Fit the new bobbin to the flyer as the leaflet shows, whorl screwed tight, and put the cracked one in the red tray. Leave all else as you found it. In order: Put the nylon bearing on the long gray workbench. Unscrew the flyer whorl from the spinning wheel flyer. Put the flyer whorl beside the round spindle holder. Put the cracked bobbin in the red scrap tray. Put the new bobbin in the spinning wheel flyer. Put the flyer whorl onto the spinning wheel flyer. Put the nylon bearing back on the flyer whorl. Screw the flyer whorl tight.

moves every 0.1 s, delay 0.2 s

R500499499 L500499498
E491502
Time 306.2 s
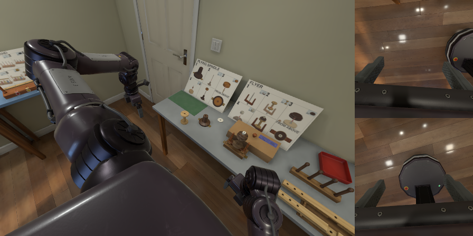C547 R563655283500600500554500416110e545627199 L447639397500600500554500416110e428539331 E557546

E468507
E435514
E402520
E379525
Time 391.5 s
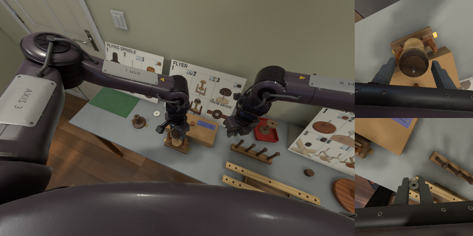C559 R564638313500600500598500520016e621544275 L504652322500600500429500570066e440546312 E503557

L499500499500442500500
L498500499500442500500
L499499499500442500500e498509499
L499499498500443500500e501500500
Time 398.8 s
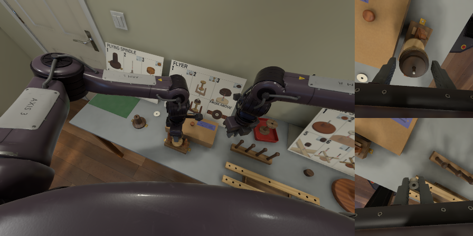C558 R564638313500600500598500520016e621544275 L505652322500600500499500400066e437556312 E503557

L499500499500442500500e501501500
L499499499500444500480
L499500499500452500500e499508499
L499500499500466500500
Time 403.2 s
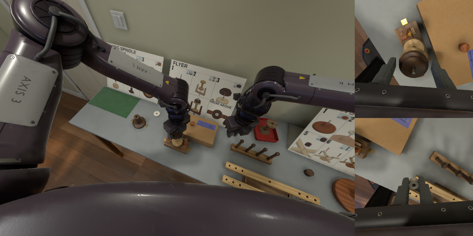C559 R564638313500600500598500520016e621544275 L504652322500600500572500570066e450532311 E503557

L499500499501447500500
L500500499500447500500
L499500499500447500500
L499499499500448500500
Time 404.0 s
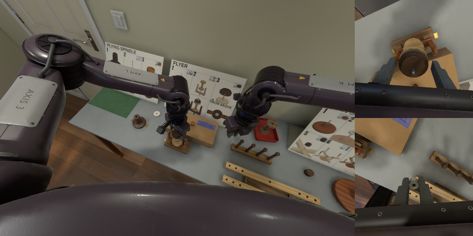C559 R564638313500600500598500520016e621544275 L505653322500600500427500568066e441547312 E503557

L499500499500447500500
L499500499500447500500
L499499499500448500500
L498499499500448500500e500504500
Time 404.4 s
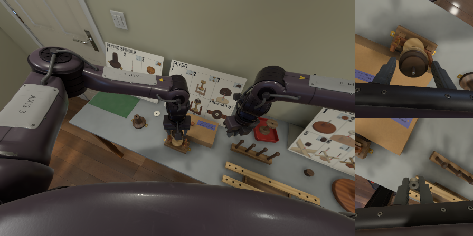C559 R564638313500600500598500520016e621544275 L505653322500600500400500494066e438553312 E503557

L499499499500447500500e500498500
L499499498500447500500e501498500
L499499498500447500500e501499500
L499500499500449500480
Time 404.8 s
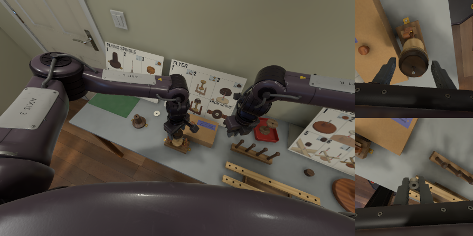C559 R564638313500600500598500520016e621544275 L505652322500600500436500423066e437557311 E503557

L500499500500457500500e503499501
L499500499500469500500
L499499499500495500500
L499499499500521500500e504492501
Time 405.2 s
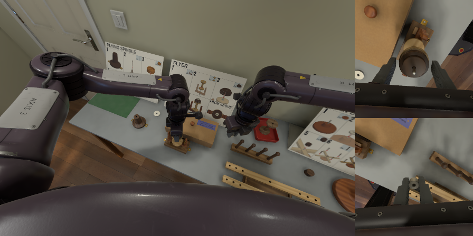C559 R564637313500600500598500520016e621543275 L505652322500600500500500400066e437556311 E503557

L499499499500540500500
L499499499500550500500
L499499499500553500500
L499499499500554500500
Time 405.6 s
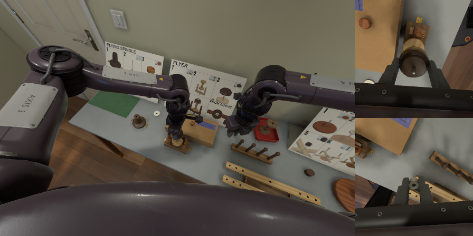C559 R564637313500600500598500520016e621544275 L505652322500600500473500404052e438553312 E503557

L499498499500555500490
L499498499500554500500
L500499499500554500500
L500499499500554500500
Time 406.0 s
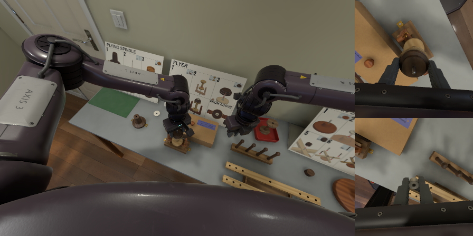C559 R564637313500600500598500520016e621544275 L505652322500600500407500464052e440547312 E503557

L499499499500554499500e509483499
L499498499500552499500
L499498499500545500500
L499499499500536500500
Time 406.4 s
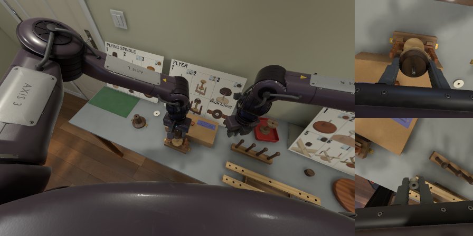C559 R564637313500600500598500520016e621544275 L505652322500600500411500545052e444541312 E503557

L499499499500527500500
L498499499501522500500
L498499499501520500500
L498499499500521500500
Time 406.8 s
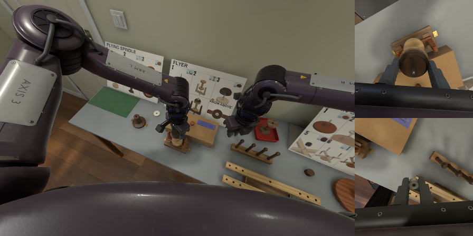C559 R564637313500600500598500520016e621544275 L505652322500600500443500582052e447536311 E503557

L498499499500522500500
L499499499500522500500
L499500499500520500500
L498499499501521500500
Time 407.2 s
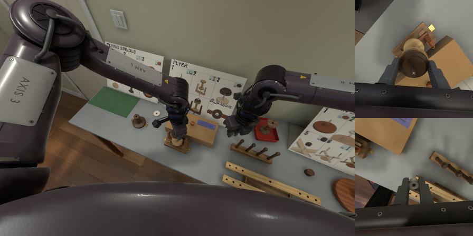C559 R564637313500600500598500520016e621544275 L505652322500600500466500594052e448534311 E503557

L498499499501523500500e502499500
L499499499500521500500e497506502
L499499499500513500500
hold
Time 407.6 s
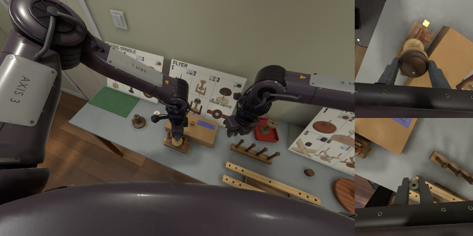C559 R564637313500600500598500520016e621544275 L504652322500600500499500600053e450532311 E503557

hold
L499499498500507500500
L499500498500514500500
L499500499500518500500
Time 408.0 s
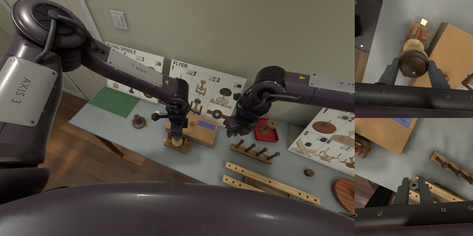C559 R564638313500600500598500520016e621544275 L505652322500600500508500600052e449534311 E503557

L498500499500519500500e500502500
L498499499500521500500e496505501
L499499499500521500500
L500499499500521500500
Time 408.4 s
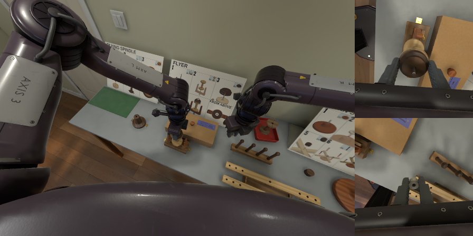C559 R564637313500600500598500520016e621544275 L504652322500600500532500595053e449532311 E503557

L499499499500519500500e502500500
L499499499500513499500
hold
hold
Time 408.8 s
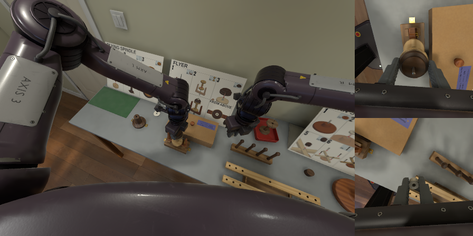C559 R564637313500600500598500520016e621544275 L504652322500600500555500583052e449533311 E503557

L499499499500503500522
hold
hold
hold
hold
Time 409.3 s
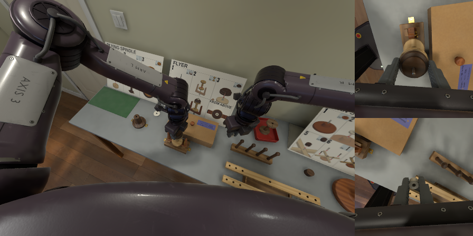C559 R564637313500600500598500520016e621544275 L504652322500600500557500582052e449533311 E503557

hold
L499498499
L499491499
R498499499 L500482499
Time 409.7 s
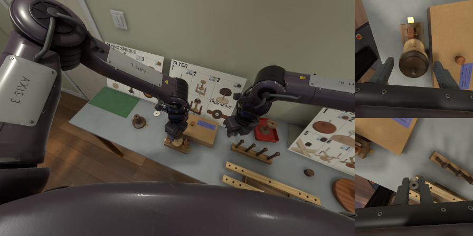C559 R564637313500600500598500520016e621544275 L504652322500600500558500581074e449533311 E503557

R490500500 L500472499
R481501502 L498465498
R469502505 L490469498
R458502507e471500531 L479477498500499500500
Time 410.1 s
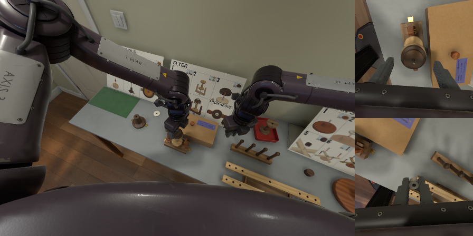C559 R561638314500600500598500520016e620544277 L504643322500600500559500581074e447528309 E503557

R453503506501499500500 L467488499
R452502506 L457497499500499500500e463500494
R452501505 L453501497e457507493
R451500505 L453502495500498500500e454512490
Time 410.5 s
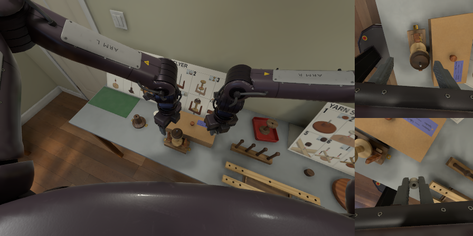C559 R543639317500600500598500521016e608545289 L494634322500600500558500582074e437520306 E503557

R450501505500499501500e455502522 L453502495e453515487
R451501505e452494519 L453502496500499501500e453518483
R455502506 L453502497500499501500e455520479
R461502506 L454502498500498500500e459518476
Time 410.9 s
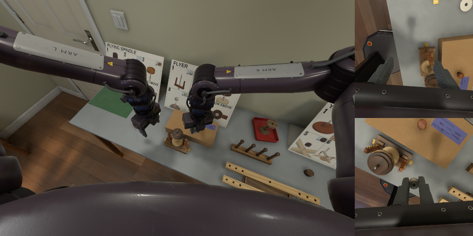C559 R522641320500600500598500521016e591546300 L474636321501600500556499583074e417525301 E503557

R470501504 L457501498e465514475
R481500502500499500500 L462502496500499501500e470515476
R492500500 L472501496
L481500498
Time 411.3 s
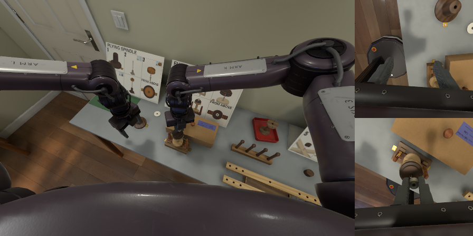C559 R506642322500600500598500522016e574546305 L454637320501600500554499584074e398533290 E503557

R503499499 L491499499
hold
hold
hold
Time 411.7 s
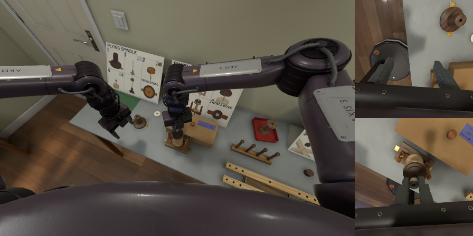C559 R505642323500600500597500522016e572546306 L446638320500600500554500584074e391536283 E503557

hold
hold
R502499498 L502499499
R503499498
